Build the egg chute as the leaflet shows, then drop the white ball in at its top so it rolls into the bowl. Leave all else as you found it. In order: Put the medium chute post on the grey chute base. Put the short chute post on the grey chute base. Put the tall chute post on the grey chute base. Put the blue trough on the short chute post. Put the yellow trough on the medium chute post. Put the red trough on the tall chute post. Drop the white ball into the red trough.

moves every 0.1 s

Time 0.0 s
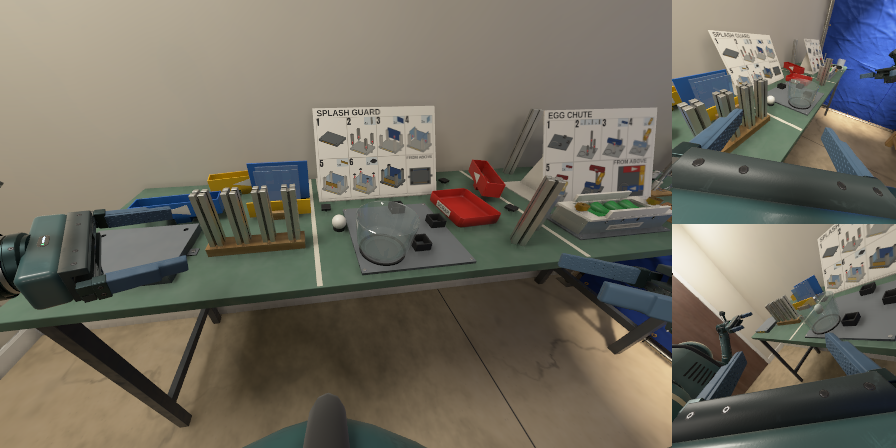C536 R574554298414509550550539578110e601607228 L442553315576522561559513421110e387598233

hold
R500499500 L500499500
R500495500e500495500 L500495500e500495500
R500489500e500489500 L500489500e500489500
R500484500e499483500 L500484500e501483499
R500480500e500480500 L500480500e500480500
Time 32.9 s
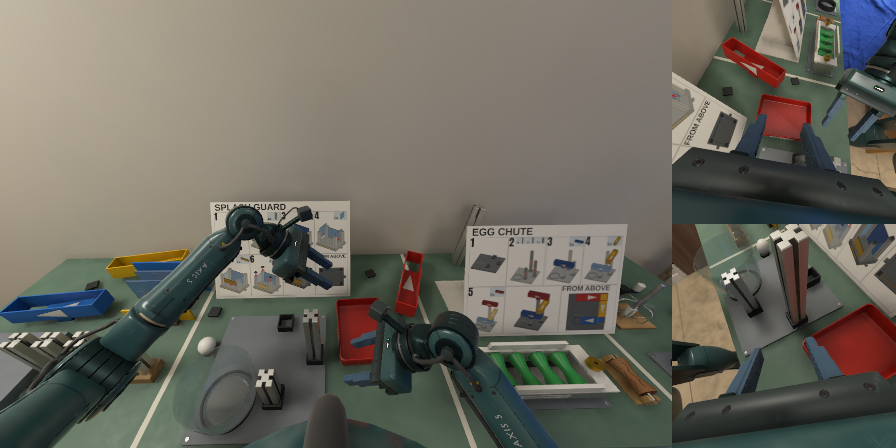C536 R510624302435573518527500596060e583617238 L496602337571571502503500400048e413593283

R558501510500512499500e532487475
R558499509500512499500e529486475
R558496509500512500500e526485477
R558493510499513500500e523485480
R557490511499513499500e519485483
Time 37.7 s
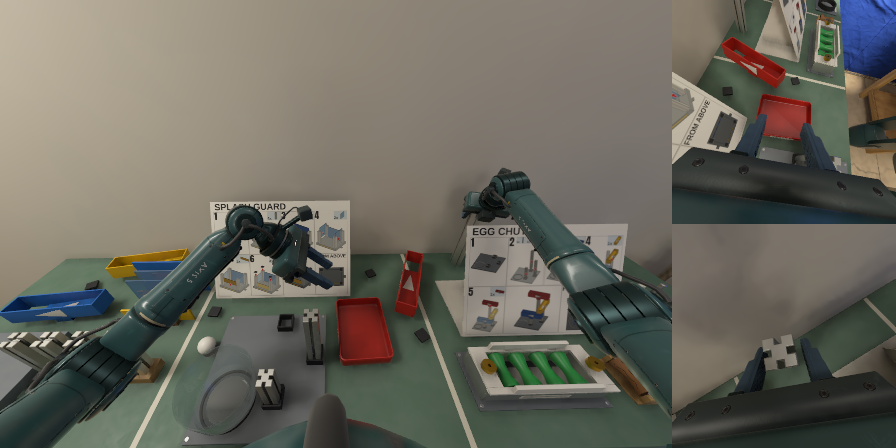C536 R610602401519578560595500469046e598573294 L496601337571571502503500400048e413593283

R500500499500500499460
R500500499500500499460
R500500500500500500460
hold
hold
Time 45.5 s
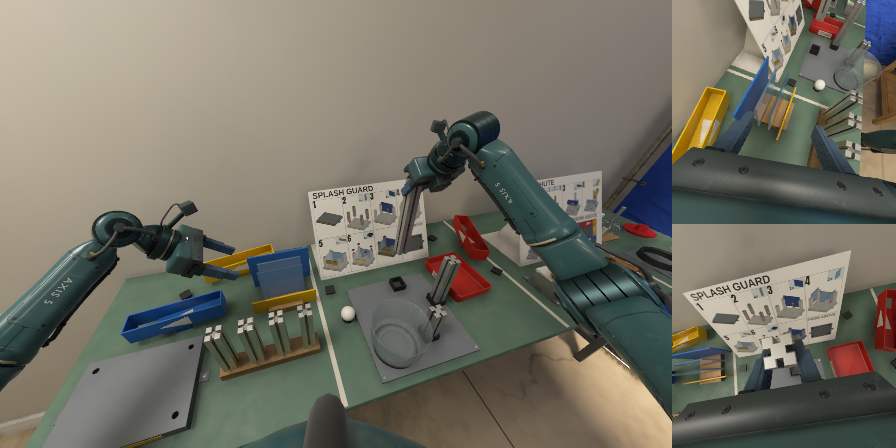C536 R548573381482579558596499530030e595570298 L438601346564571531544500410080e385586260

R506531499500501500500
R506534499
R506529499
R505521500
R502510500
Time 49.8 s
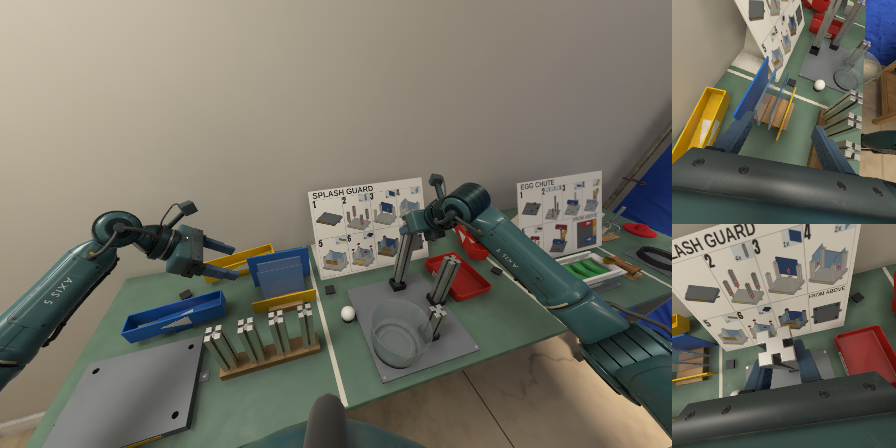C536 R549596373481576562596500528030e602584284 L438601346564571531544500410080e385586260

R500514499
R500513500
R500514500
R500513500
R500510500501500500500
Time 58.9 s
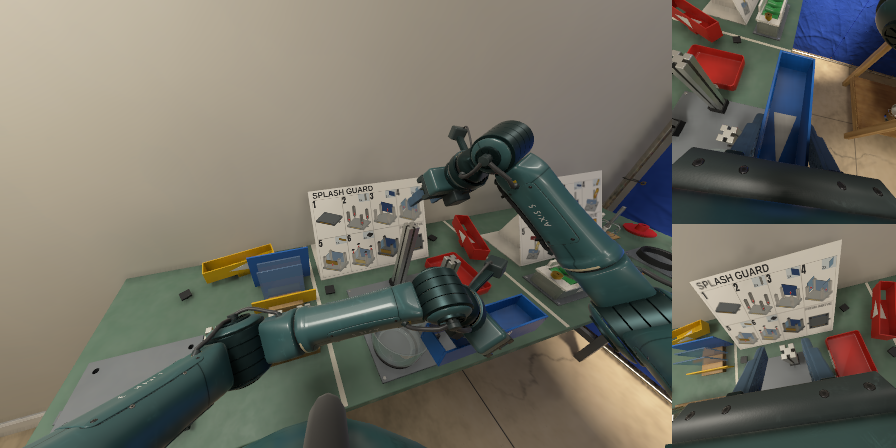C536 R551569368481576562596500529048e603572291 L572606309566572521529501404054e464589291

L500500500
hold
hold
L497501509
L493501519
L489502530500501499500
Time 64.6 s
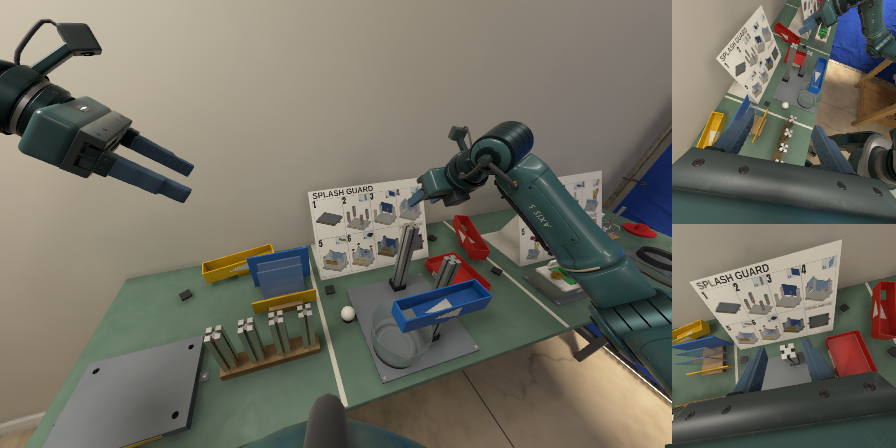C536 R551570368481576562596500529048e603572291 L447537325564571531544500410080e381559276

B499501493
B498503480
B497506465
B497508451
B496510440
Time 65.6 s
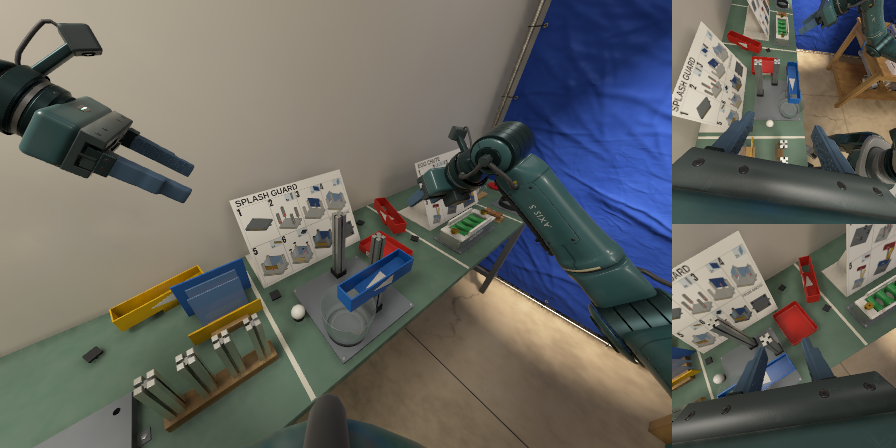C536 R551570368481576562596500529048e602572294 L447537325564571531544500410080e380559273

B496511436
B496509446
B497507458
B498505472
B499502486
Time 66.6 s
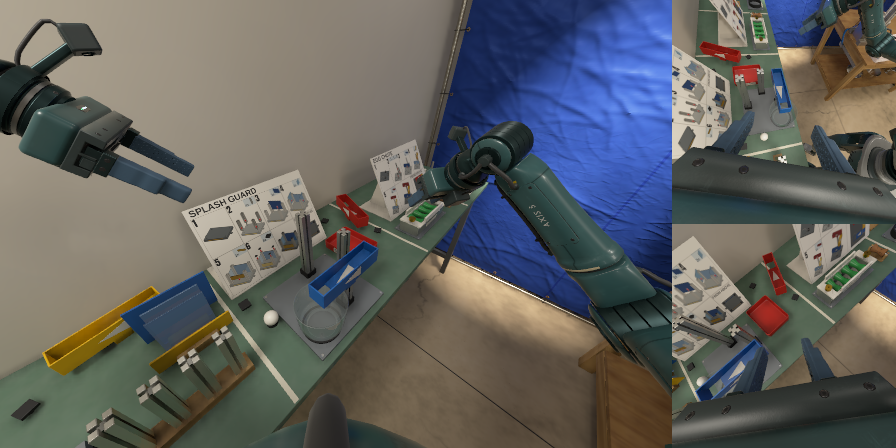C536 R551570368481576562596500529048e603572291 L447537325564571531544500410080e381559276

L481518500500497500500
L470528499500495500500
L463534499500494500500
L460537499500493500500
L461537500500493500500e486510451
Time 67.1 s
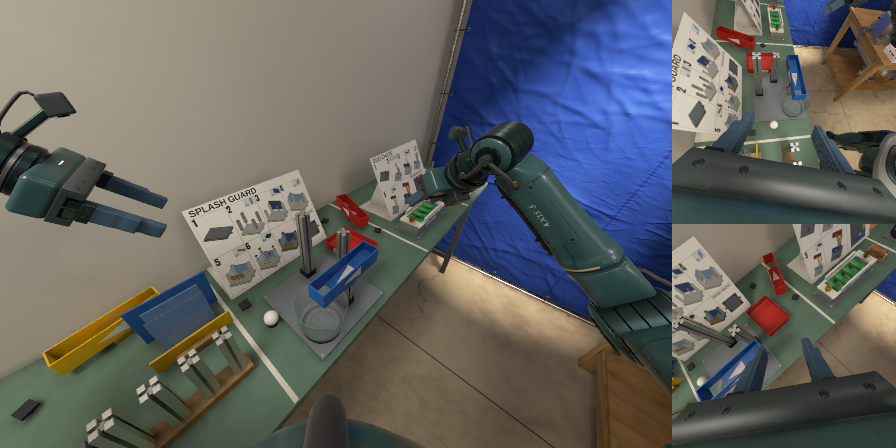C536 R551569368481576562596500529048e603572291 L429554325560570538553500415080e372565256

L460538500500493500500e495517461
L458540500499493500500e501524466
L458540499499493500500e506528472
L457540499500493500500
L457541499500493500500
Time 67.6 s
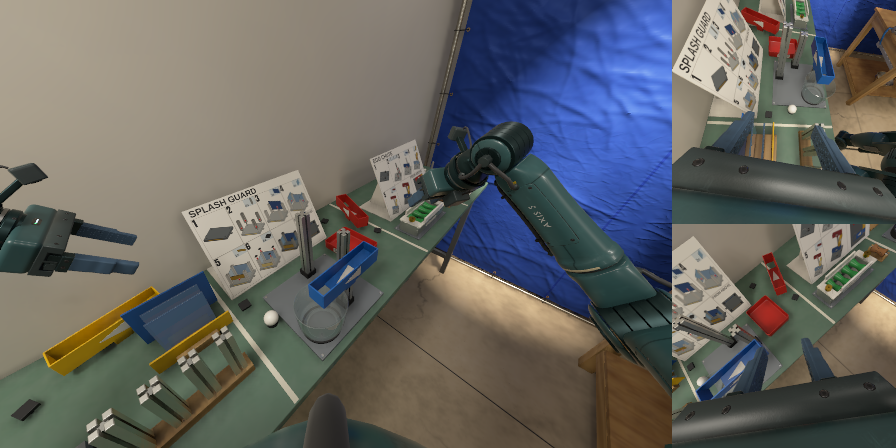C536 R551570368481576562596500529048e603572291 L407574324556570545562500422080e373577239

L458541499499493501500
L458541500499493501500
L457541500499492500500
L458540499500492500500
L458540499500493500500
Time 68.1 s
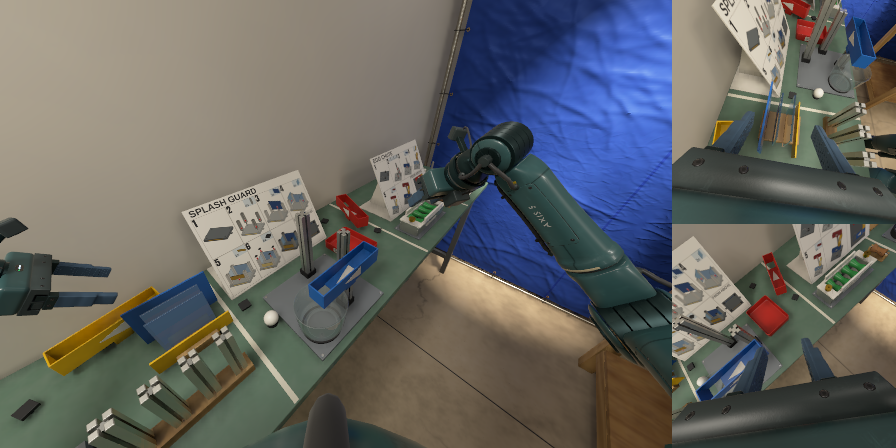C536 R551570368481576562596500529048e603572291 L385595323549570551572500431080e378587230

L458540500500493500500
L458539500499493500500
L458539499499493501500
L458539499500493501500
L459538500500493500500
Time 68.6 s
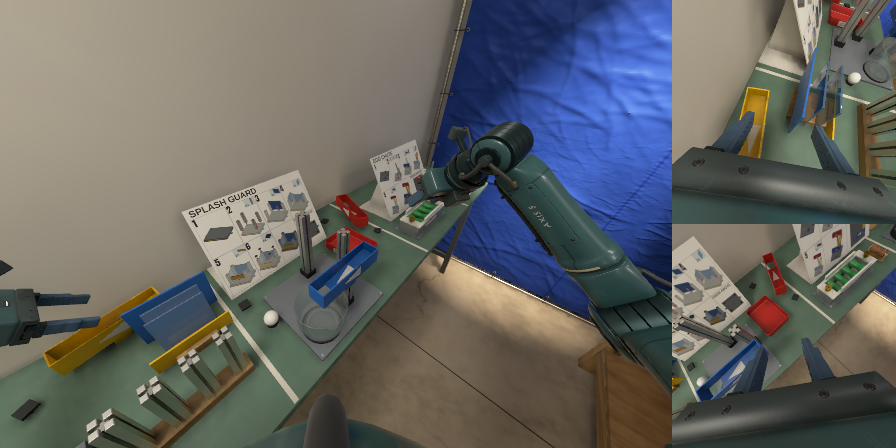C536 R551570368481576562596500529048e603572291 L363616322543570557580500440080e380590229

L462535500500493500500e502503511
L469529500500494501500
L479520500500496501500
L488510500
L496503500500499500500
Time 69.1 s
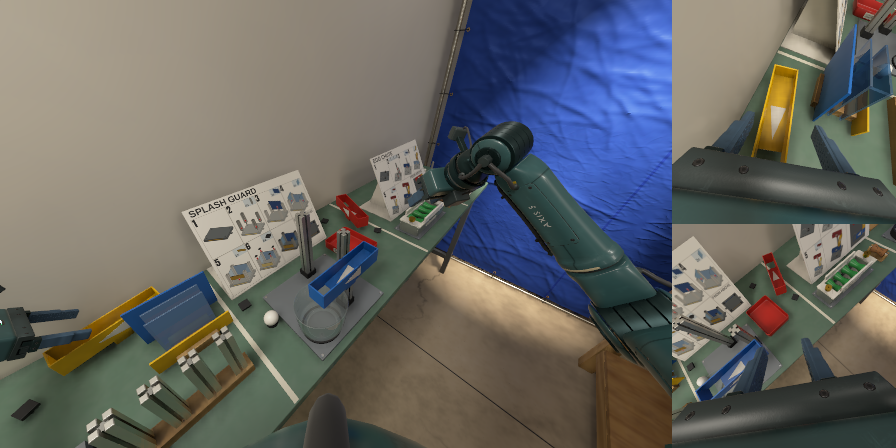C536 R551570368481576562596500529048e603572291 L351627322539570559584500445080e381590234

hold
hold
L500500500
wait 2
L501508506
L503517512
L505525517
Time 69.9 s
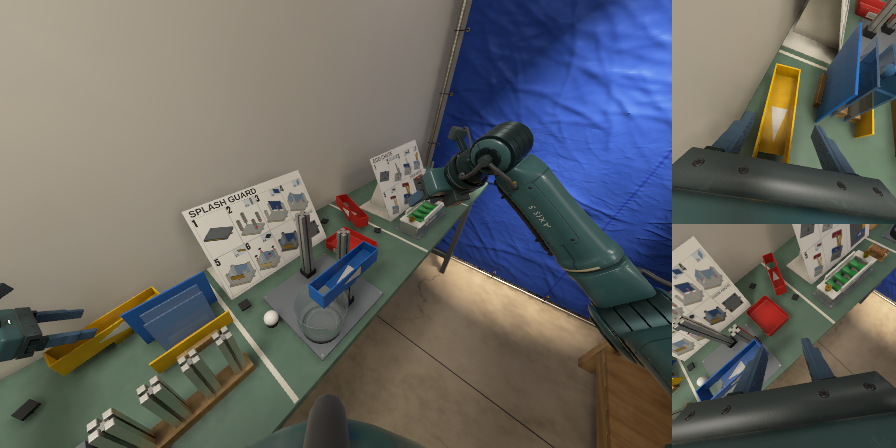C536 R551570368481576562596500529048e603572291 L352631325539570560584500446080e382591238

L505527518
L506525515
L505520512
L505517509
L504514507
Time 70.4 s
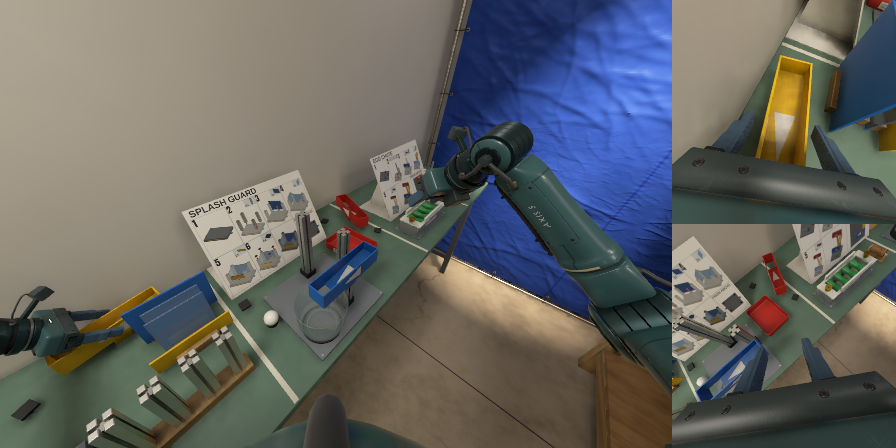C536 R551570368481576562596500529048e603572291 L354642331539570559584500445080e384593245

L502508503
hold
L500500500
L500500500500499500460
L500500500500500500460
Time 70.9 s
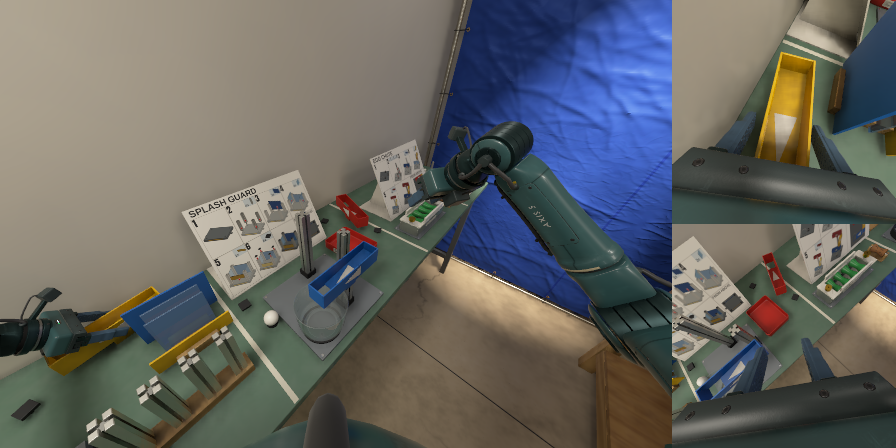C536 R551570368481576562596500529048e603572291 L355644332538570560584500446071e385593245

L500500500500500500460
L500500500500500500460
L500500500500500500460
L500500500500500500490
L500500500500500500490
L500500500500500500490
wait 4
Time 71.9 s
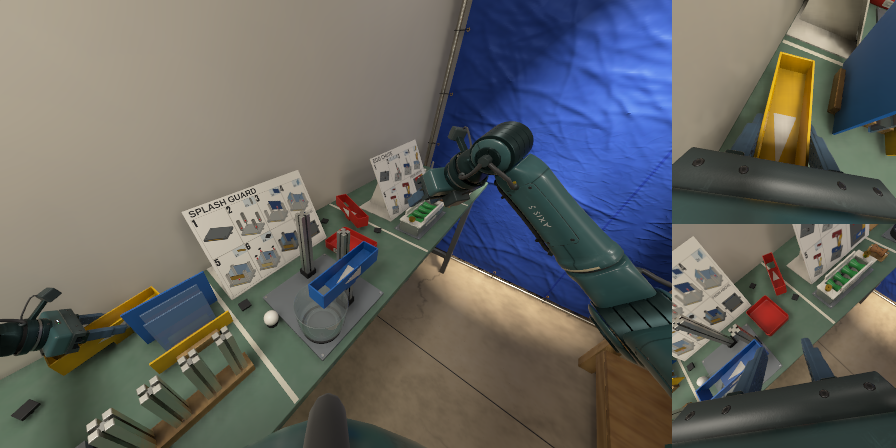C536 R551570368481576562596500529048e603572291 L355644332538570560584500446054e385593246

L500489500
L500477499e497499493
L501464499
L504458498
L510453497
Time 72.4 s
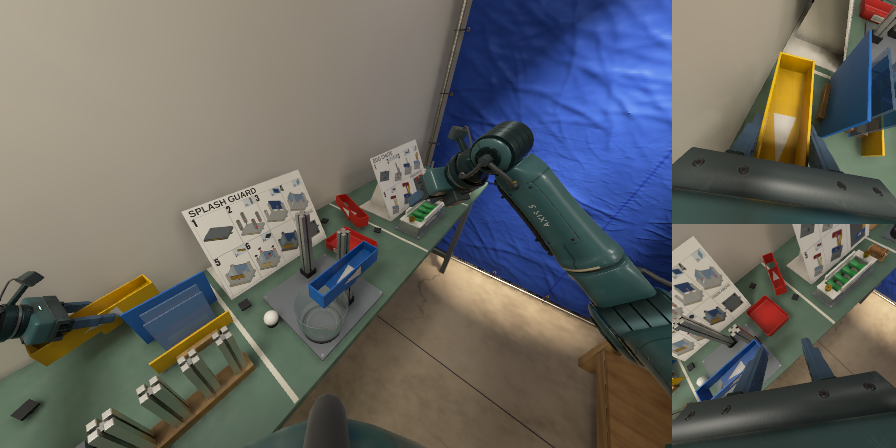C536 R551569368481576562596500529048e603572291 L356628332538571560584500446054e382591241

L516453495
L520452495e495495486
L521452494e496495489
L522452494e495494492
L522451494500501500500e494492494
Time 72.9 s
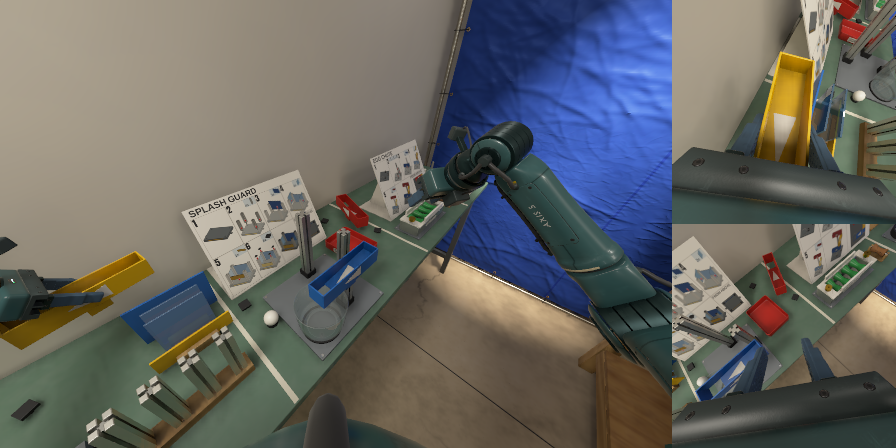C536 R551570368481576562596500529048e603572291 L367603329538570560584500446054e380588234

L524452494
L526455493
L535468491
L543479489
L547482489
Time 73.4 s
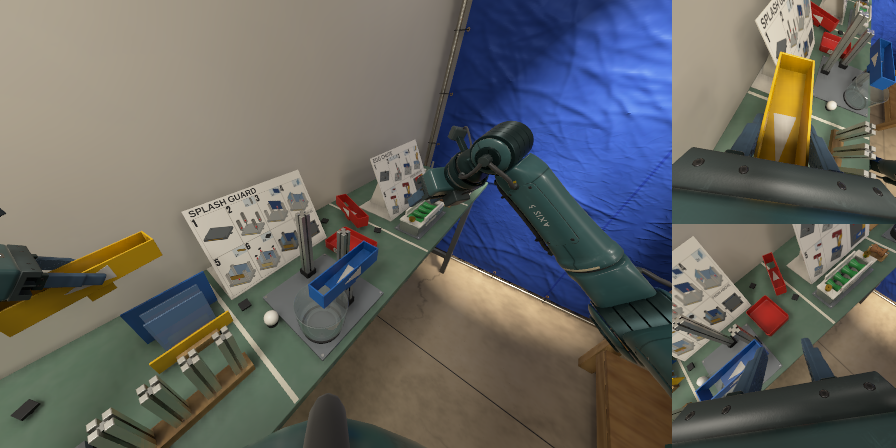C536 R551570368481576562596500529048e603572291 L385585325538571560584500446054e378586231

L546479489
L540474490
L534471491499500500500e495492508
L525475494e494491509
L517482496
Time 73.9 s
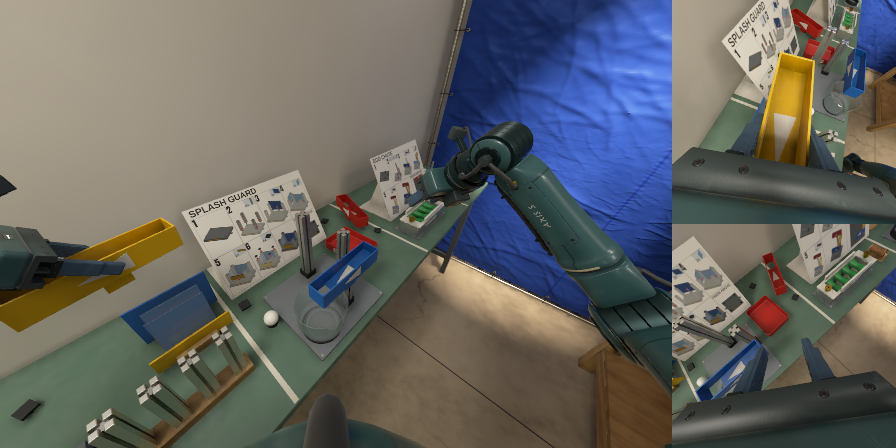C536 R551570368481576562596500529048e603572291 L402573321538571559584500446054e377584232

L508491498
hold
L500500500
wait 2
B500499501
B501497501
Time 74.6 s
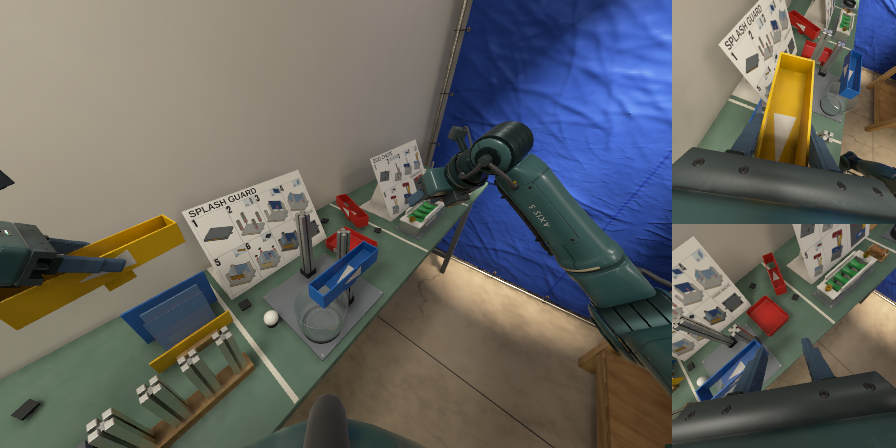C536 R551570368481576562596500529048e603572291 L404571321538571559584500446054e376583233

B502496502
B502494503
B503492505
B504490506
B504488507
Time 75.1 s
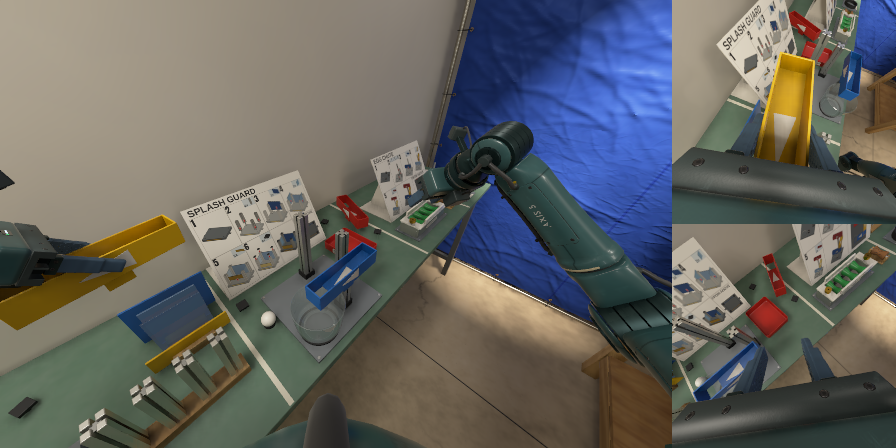C536 R551570368481576562596500529048e603572291 L404571321538571559584500446054e375583233

B504486507
B505485508
B506483510
B507482511
B508480511
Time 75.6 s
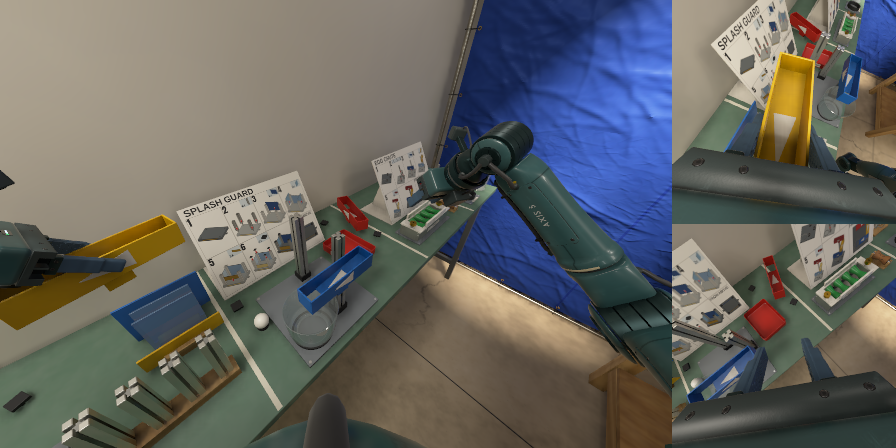C536 R551570368481576562596500529048e603572290 L404571321538571559584500446054e375583233

B508478512
B508476513
B509475514
B510474515
B510473516
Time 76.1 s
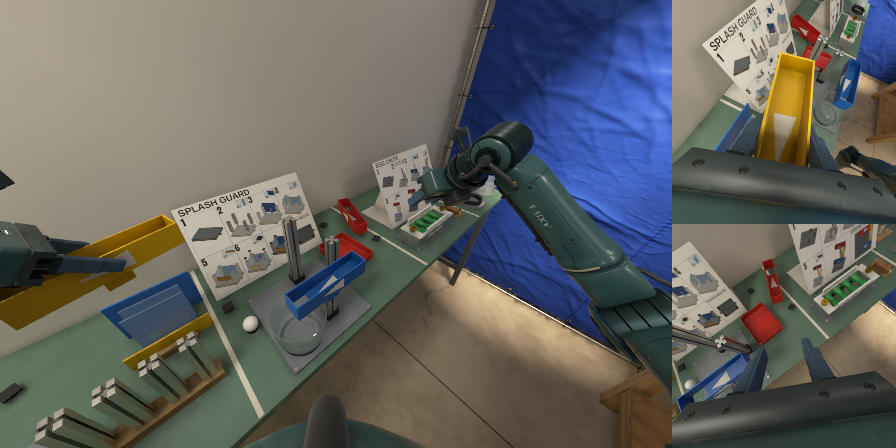C536 R551570368481576562596500529048e602572290 L404571321538571559584500446054e375583233

B510471516
B511469517
B512468518
B513467519
B513466519
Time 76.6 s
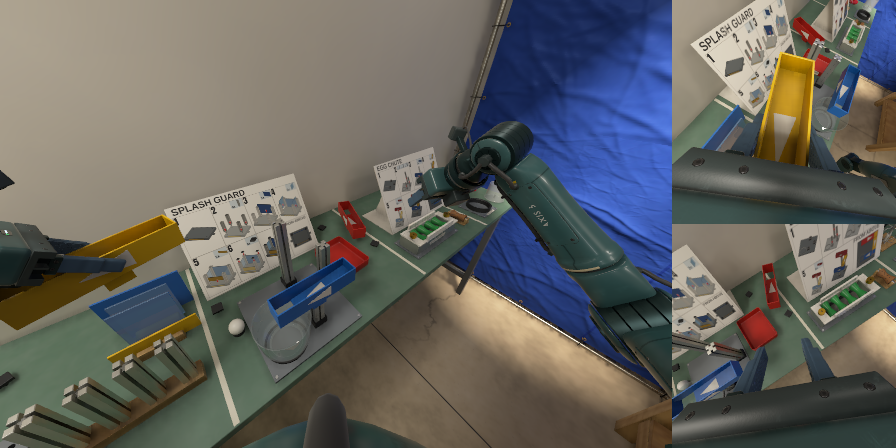C536 R551570368482576562596500529048e602572290 L404571321538571559584500446054e374583233

B513465519
B513464520
B513463521
B514462522
B515461522
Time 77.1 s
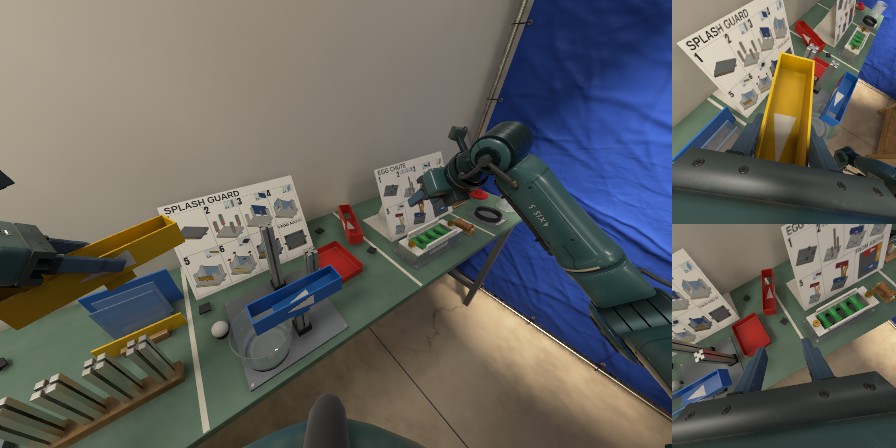C536 R551569368482576562596500529048e602572289 L404571321538571559584500446054e374583233

B515461522
B515460522
B515460523
B515459523
B515459523
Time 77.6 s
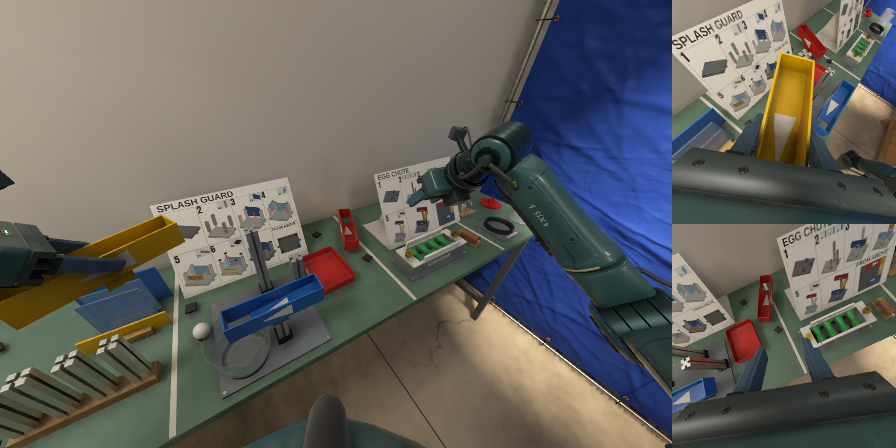C536 R551570368482576562596500529048e603572291 L404571321538571559584500446054e376583233

B516458524
B516458524
B516457524
B515458524
B516457524
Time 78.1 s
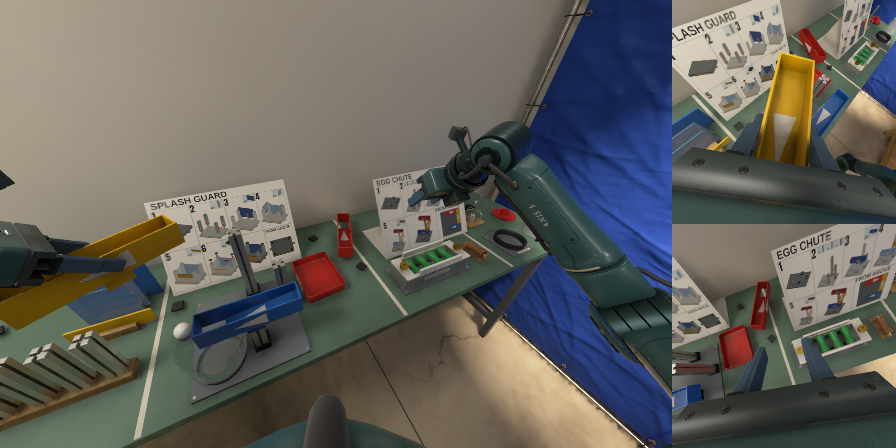C536 R551570368481576562596500529048e601572289 L404571321538571559584500446054e374583233

B516458523
B516458524
B516458524
B515458523
B515459523
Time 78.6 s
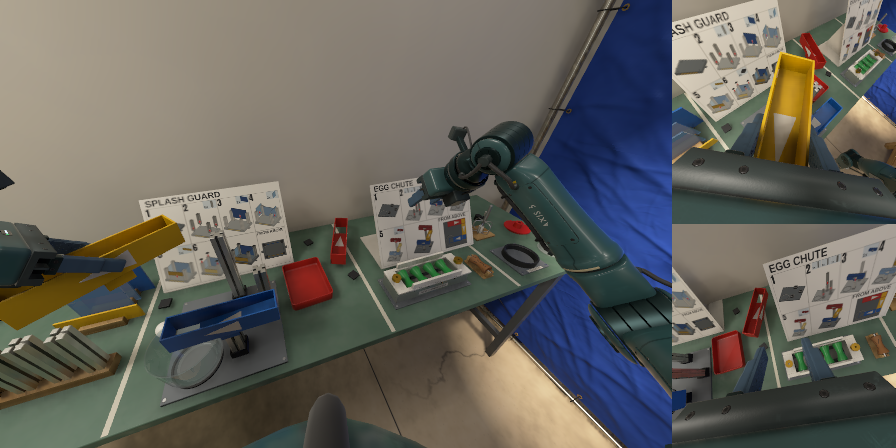C536 R551570368481576562596500529048e602572289 L404571321538571559584500446054e374583233

B515460523
B515460523
B515461522
B514461522
B514462521
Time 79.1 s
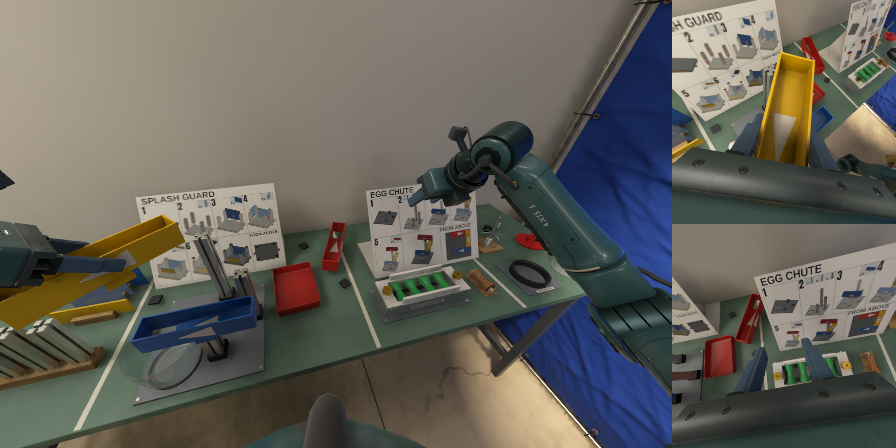C536 R551570368482576562596500529048e602572289 L404571321538571559584500446054e374583233

B514463521
B514464520
B513464520
B512466519
B512467519
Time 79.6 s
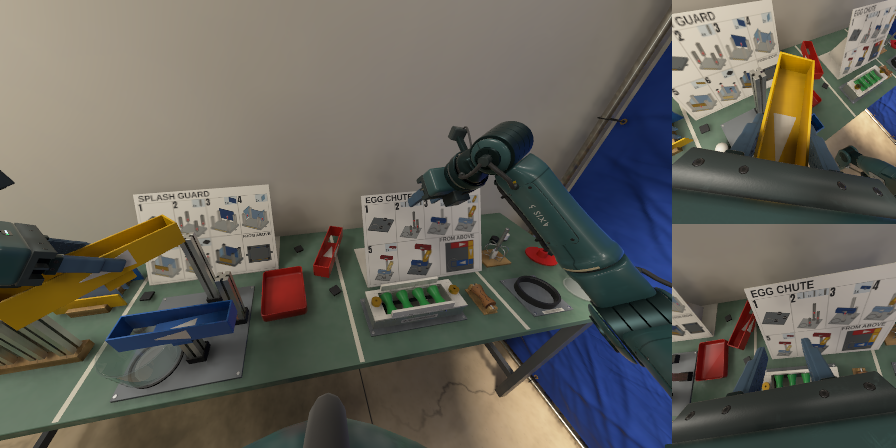C536 R551570368481576562596500529048e602572290 L404571321538571559584500446054e374583233

B512468518
B511469517
B511470517
B511472516
B510473515
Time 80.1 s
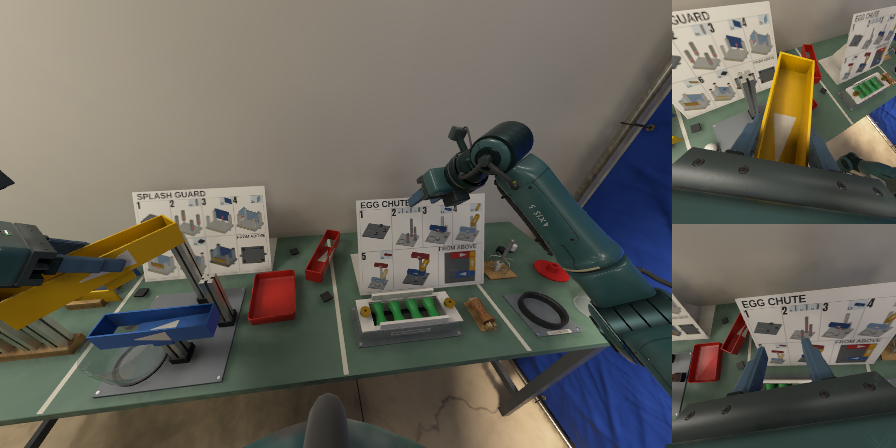C536 R551570368481576562596500529048e602572290 L404571321538571559584500446054e375583233

B509475514
B508476514
B508478512
B508479511
B507481510
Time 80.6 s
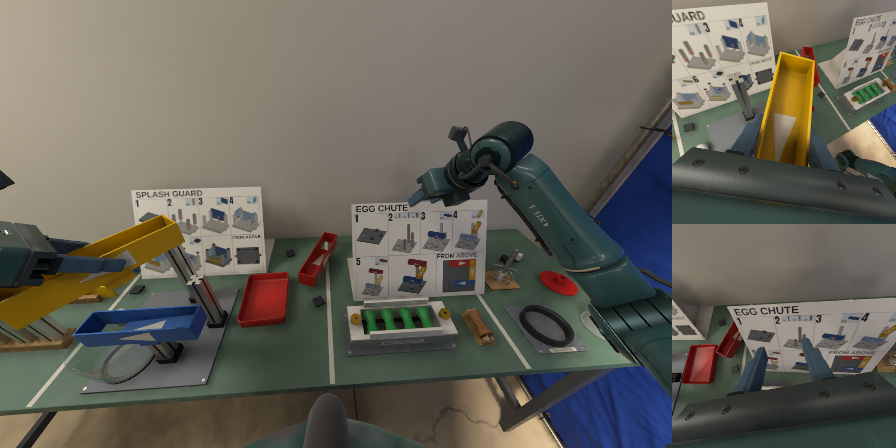C536 R551570368481576562596500529048e602572290 L404571321538571559584500446054e375583233

B506483510
B505485509
B505486508
B504488507
B504490506
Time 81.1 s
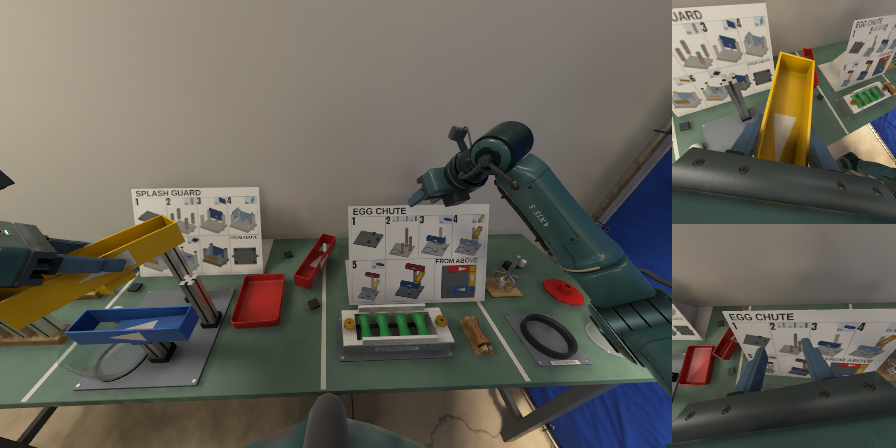C536 R551570368481576562596500529048e603572290 L404571321538571559584500446054e375583233

B503492505
B502493504
B502495502
B501497501
hold
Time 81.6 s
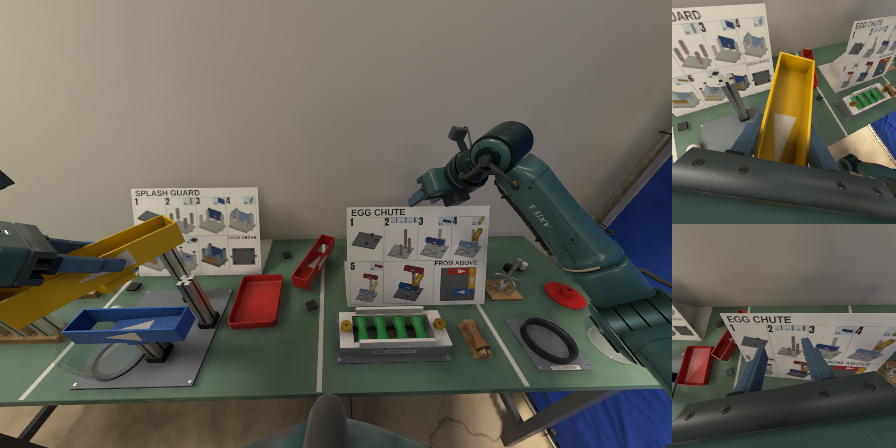C536 R551570368481576562596500529048e603572291 L404571321538571559584500446054e376583233

hold
hold
hold
L501500501
L506503505500496500500
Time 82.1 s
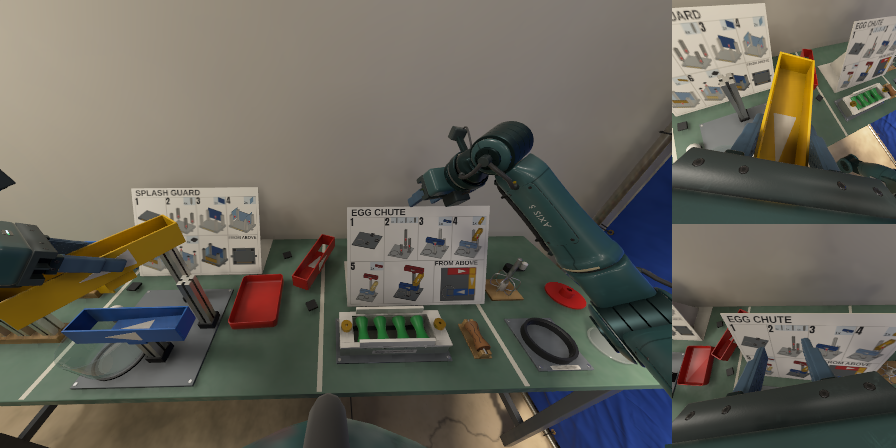C536 R551570368481576562596500529048e603572291 L404571321538571560585500447054e376583233

L512507510500492500500
L520512516501488500500
L525515521501486499500
L528517523501484499500
L529518524500483499500e500496523
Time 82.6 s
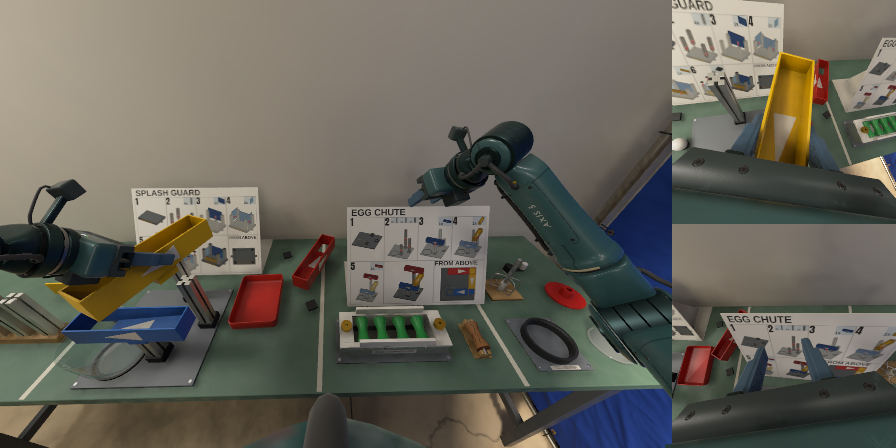C536 R551570368482576562596500529048e603572291 L416579331522571567595500469054e375581236

L530518524501482499500e507504532
L529517524501482499500e516514539
L528516522501483499500
L525515520501485500500
L520511515501489500500
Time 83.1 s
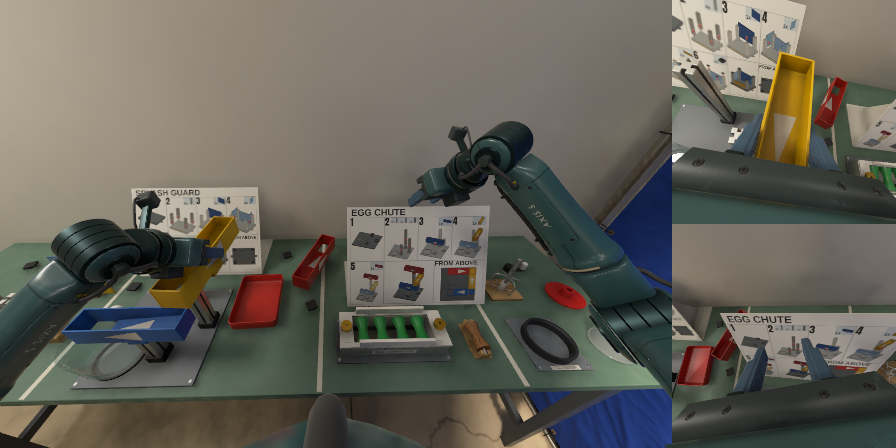C536 R551570368482576562596500529048e603572291 L430588342501570572600501498054e384588255

L514507510500492500500
L507504505
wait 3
L500499500
hold
hold
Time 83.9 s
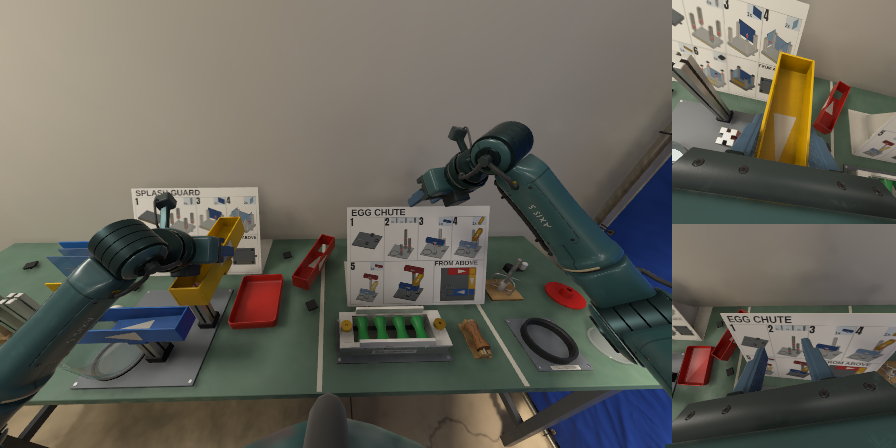C536 R551570368481576562596500529048e603572291 L432590344497570571600501503054e388591260

hold
L491500499
L481500498
L469501497
L463501497
